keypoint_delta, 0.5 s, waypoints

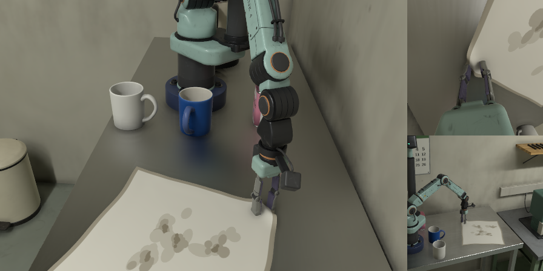R 120 452 489, 1 100 -1, -91 0 -42, 20. Camera 470, 1 54 84, 100 -2 0

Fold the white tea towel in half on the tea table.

R500503501493500497505500503
